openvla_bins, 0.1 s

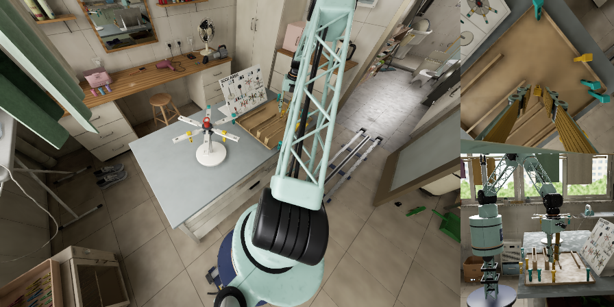R 408 -338 1165, 0 61 79, 98 15 -12, 36. Base. Camera 1643, 0 -61 -79

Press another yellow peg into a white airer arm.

128 128 128 128 128 128 0 128 128 128
